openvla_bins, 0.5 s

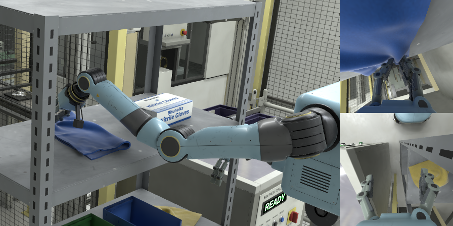R 212 260 2191, -10 95 31, -64 18 -75, 104. L -375 18 1778, -65 49 58, -73 -19 -65, 16. Camera 2004, 10 -95 -31

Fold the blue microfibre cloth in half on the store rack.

128 128 128 128 128 128 255 121 123 119 128 128 128 117
